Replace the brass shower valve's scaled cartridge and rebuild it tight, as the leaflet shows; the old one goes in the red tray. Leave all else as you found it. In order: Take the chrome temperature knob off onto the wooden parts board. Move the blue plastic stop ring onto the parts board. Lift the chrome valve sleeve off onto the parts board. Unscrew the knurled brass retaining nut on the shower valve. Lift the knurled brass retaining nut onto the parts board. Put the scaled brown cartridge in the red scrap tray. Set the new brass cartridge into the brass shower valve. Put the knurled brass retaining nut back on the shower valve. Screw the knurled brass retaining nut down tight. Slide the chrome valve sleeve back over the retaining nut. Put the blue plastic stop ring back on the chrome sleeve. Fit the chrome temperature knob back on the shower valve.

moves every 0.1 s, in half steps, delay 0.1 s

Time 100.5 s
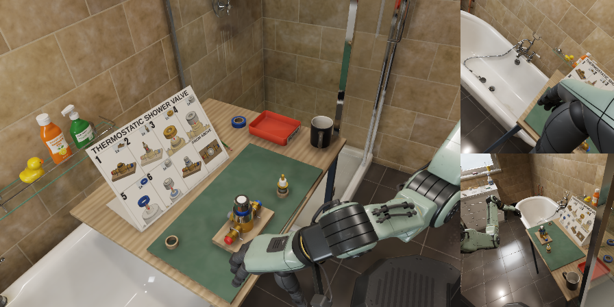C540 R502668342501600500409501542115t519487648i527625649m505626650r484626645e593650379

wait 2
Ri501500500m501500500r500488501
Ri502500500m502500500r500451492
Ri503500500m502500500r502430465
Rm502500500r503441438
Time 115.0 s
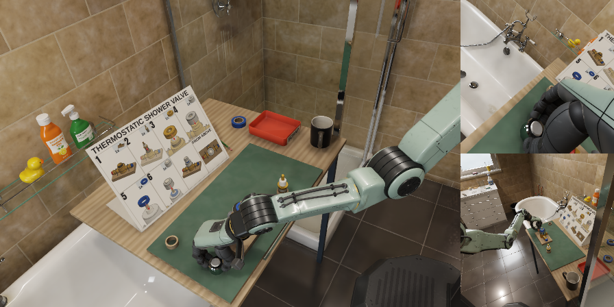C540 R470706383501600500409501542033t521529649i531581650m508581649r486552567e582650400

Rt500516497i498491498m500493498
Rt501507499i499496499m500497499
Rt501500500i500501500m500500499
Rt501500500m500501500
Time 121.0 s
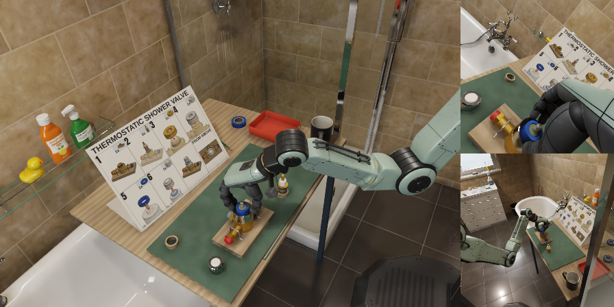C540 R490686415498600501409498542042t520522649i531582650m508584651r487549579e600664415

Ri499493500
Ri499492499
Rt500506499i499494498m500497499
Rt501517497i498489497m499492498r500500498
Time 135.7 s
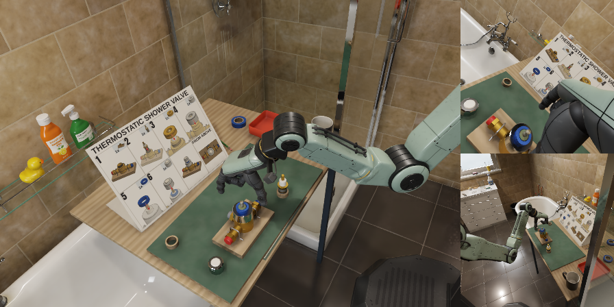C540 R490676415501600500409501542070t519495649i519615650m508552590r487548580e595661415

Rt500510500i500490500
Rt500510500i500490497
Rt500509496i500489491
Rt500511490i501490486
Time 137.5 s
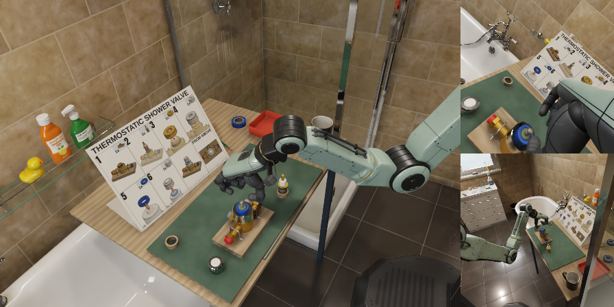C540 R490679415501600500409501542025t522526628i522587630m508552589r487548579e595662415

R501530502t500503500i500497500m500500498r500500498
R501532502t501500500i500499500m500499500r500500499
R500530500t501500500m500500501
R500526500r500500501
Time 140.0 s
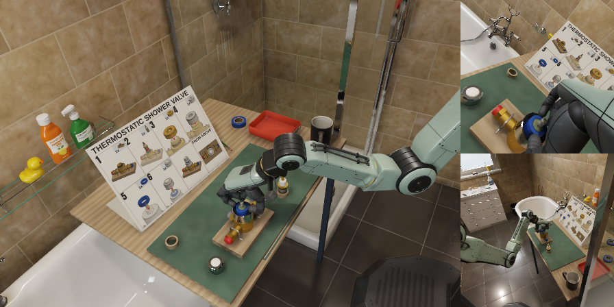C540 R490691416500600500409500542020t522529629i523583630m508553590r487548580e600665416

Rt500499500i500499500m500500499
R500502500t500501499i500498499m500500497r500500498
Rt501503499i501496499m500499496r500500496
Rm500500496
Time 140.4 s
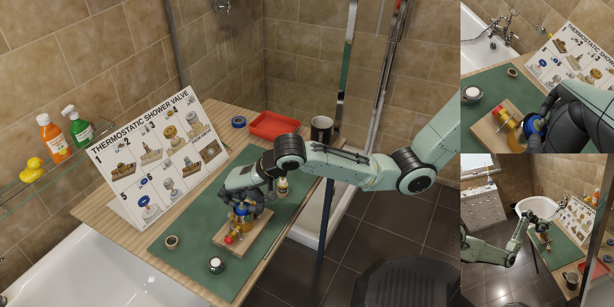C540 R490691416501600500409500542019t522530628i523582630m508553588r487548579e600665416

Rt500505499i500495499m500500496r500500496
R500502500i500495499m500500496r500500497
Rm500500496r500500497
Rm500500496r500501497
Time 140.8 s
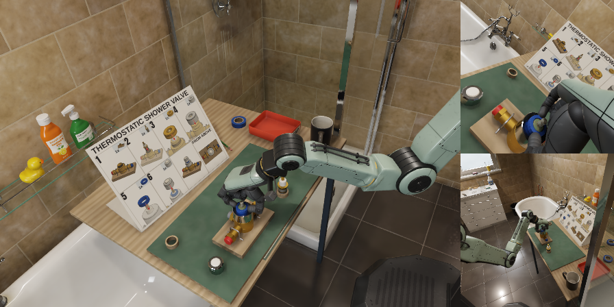C540 R490691416500600500409500542017t522531628i523581630m508553583r487548574e600665416

Rm500500496r500501497
R500504500
Rm500501497r500501497
R500502500
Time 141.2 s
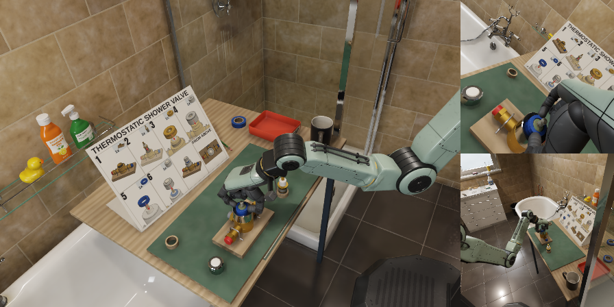C540 R490691416500600500409500542017t522531629i523581630m508553578r487549570e600665416

hold
Rm500501499r500502499
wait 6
R500498500
R500496500
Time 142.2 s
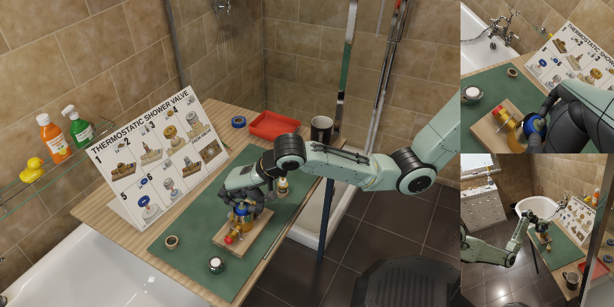C540 R490691416500600500409500542018t522531629i523581630m508555576r487552568e600665416

R500494500
R500490500
R500486500
R500486500t501505499i501495499
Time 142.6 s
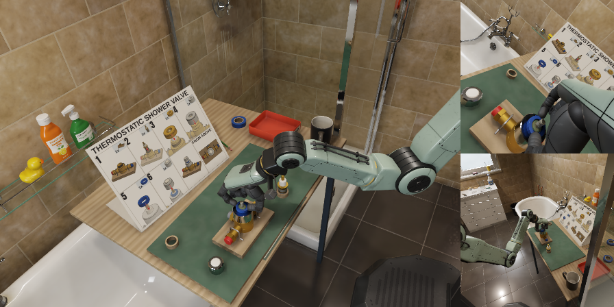C540 R490689415501600500409501542017t522531629i523580630m508555576r487552568e600664416

R500488500
R500490500
hold
hold
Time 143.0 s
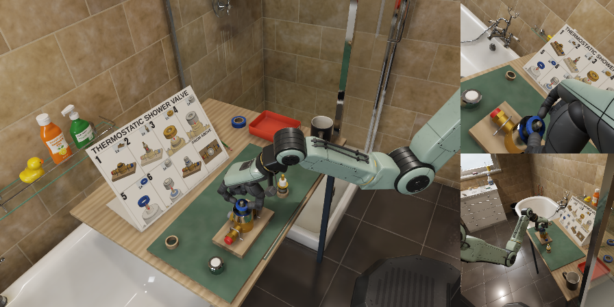C540 R490687415500600500409500542017t523531629i523580630m508555576r487552568e599664416

hold
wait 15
R500494500
R500490500
R500482500
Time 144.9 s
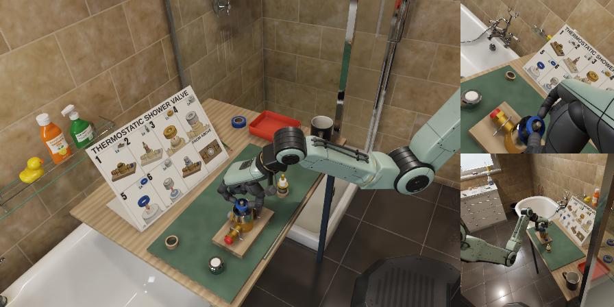C540 R490686415501600500409501542017t523531629i523580630m508555576r487552568e599664416

R499472502
R498464506
R499462512
R497472530
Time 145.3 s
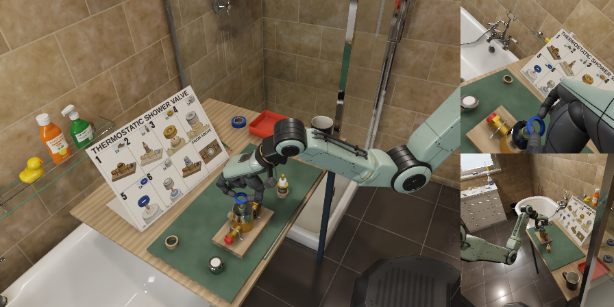C540 R490680416500600500409500542017t523531629i523580630m508555576r487552568e597663416

R494482550
R492492562
R491498566
R492500564
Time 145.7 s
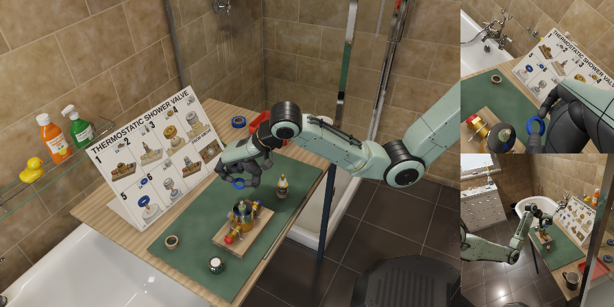C540 R489676428501600500409501541017t523531629i523580630m508555576r487552568e594661420

R492500564
R492500564
R492500564
R492500564
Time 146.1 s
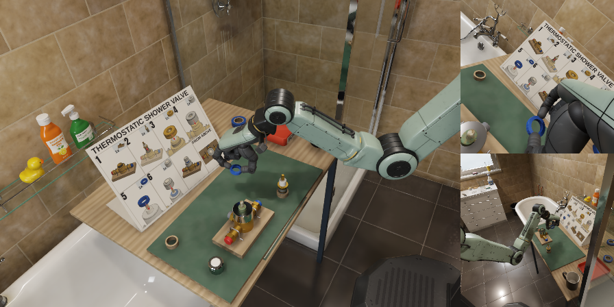C540 R487676442501600500409501541017t523531629i523580630m508555576r487552568e593660426

R493504560
R494522548
R494540536
R497556518
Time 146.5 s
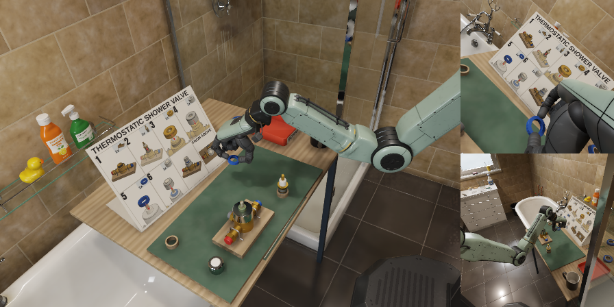C540 R486680454501600500409501541017t523531629i523580630m508555576r487552568e592659431

R499562504
R501564498
R501564498
R502562501
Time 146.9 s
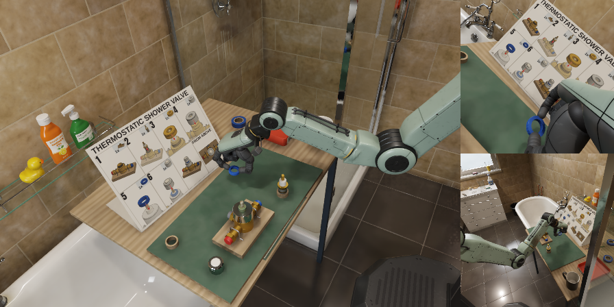C540 R485694456501600500409501542017t523531629i523580630m508555576r487552568e595661432

R500558500
R500552500
R501542498
R500532500
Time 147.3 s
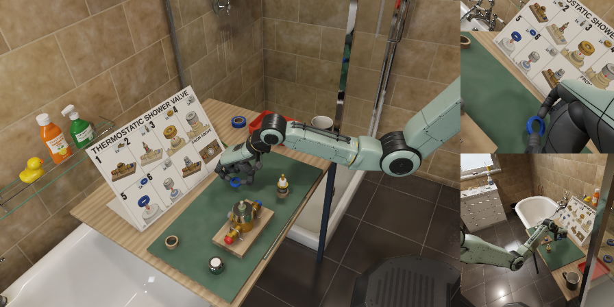C540 R485706456501600500409501542017t523531629i523580630m508555576r487552568e598663431

R500526500
R500516500
R500510500
hold
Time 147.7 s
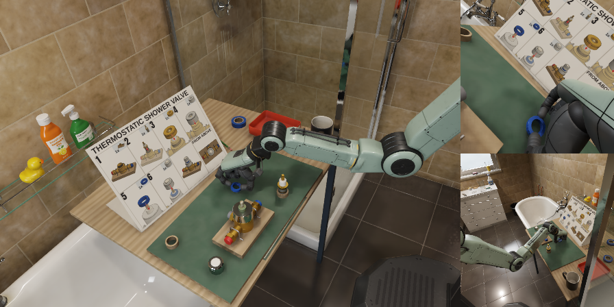C540 R485711456501600500409501542017t523531629i523580630m508555576r487552568e599664431

hold
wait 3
R500502500
R500504500
R500504500
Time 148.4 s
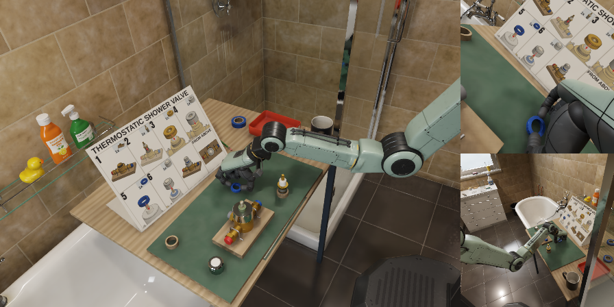C540 R485711456501600500409501542017t523531629i523580630m508555576r487552568e599664431

R500504500
R500504500
R500504500t500506497
R500504500
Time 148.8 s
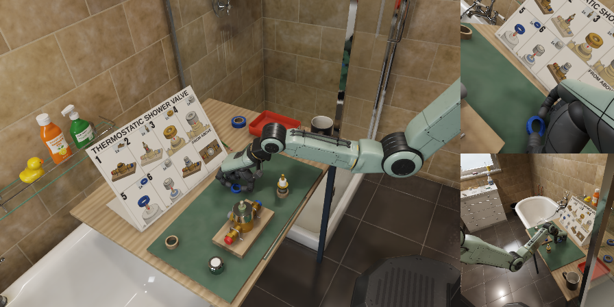C540 R485712456501600500409501542017t523531629i523580630m508555576r487552568e600664431

hold
R500504500
hold
R500500500
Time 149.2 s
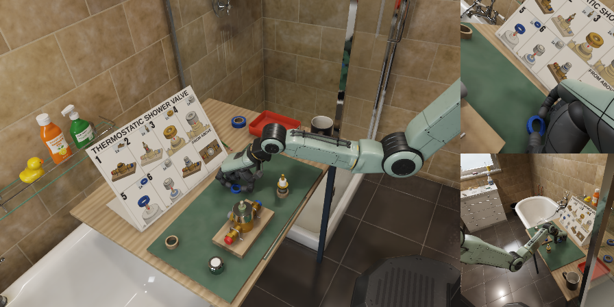C540 R485713456501600500409501542017t522532628i523581631m508555576r487552568e600664431

hold
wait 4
Rt500504499i500495499
Rt500501500i500498500
Rt500499500i500501500
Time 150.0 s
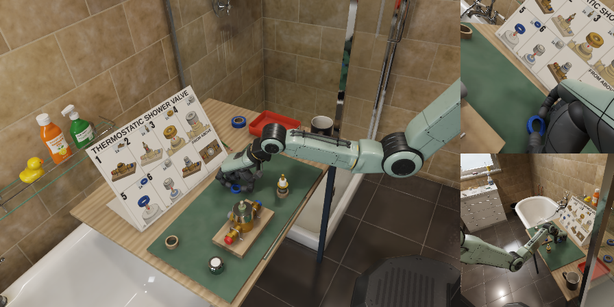C540 R485713456501600500409501542017t522532629i523581631m508555576r487552568e600664431

hold
Rt500499500i500501500
Rt500498500i500501500
Rt500496500i500503499
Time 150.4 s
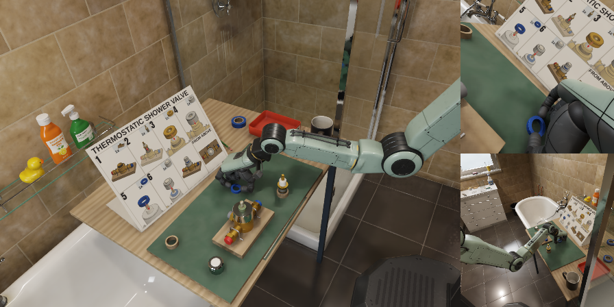C540 R485713456501600500409501542018t522531629i523582631m508555576r487552568e600664431

Rt500494500i499506499m500499503r500499503
Rm500499507r500497507
Rm500500507r500497508
Rm500500507r500498507
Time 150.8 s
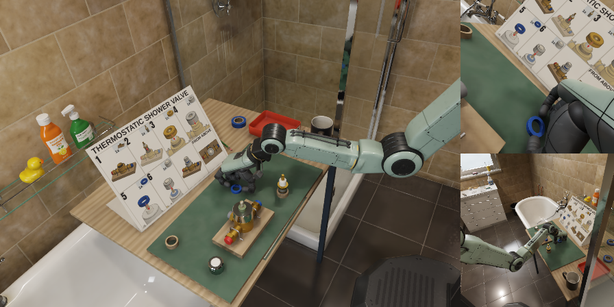C540 R485713456501600500409501542026t522525629i522587630m508553579r487550571e600664431

R502492501m500499506r500499505
R502484501m500499505
R500476500m500499503r500500502
R500468500m500500502
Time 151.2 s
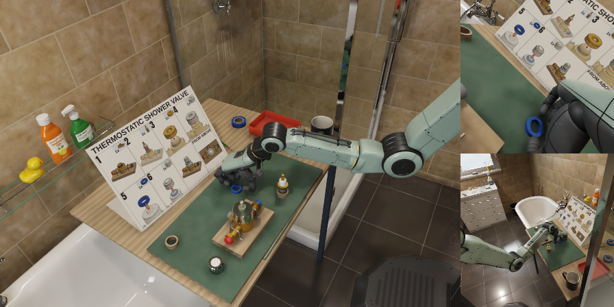C540 R486711456501600500409501542027t522524629i522588630m508553588r487548579e600664431

R500466500
R500468500
R500476500
R500482500
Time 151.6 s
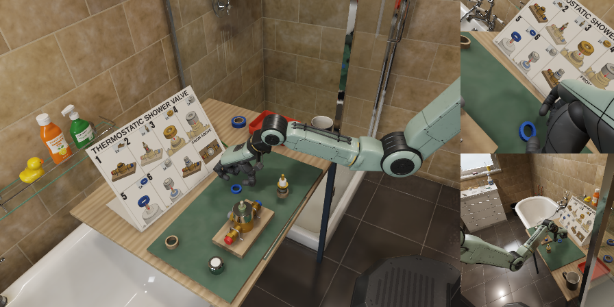C540 R486704456500600500409500542027t522524629i522588630m508553590r487548580e599663431

hold
hold
R500500500
hold
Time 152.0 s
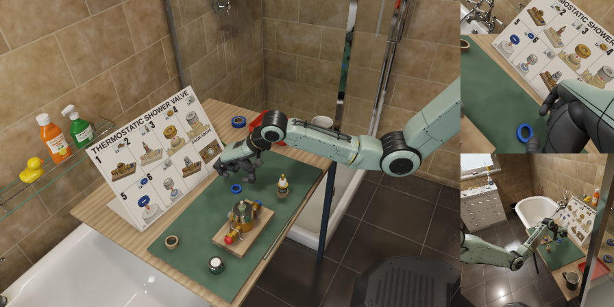C540 R485702456501600500409501542027t522524629i522588630m508553590r487548580e598663431

hold
Rt500499504i500503506m500500504
Rt500490514i501514516m499504524
Rt500476519i503527519m498523547
Rt498468513i505529511m499557551
Rt499475505i507520502m501560533
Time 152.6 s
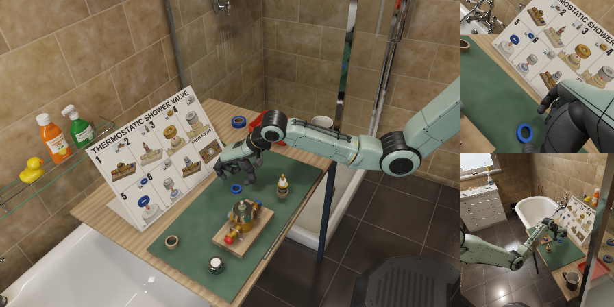C540 R486702456501600500409501542049t522513643i523605647m507557617r487548580e598663431

Rt498488500i506508499m502542511
Rt499495499i504503499m502523501
Rm501512500
hold
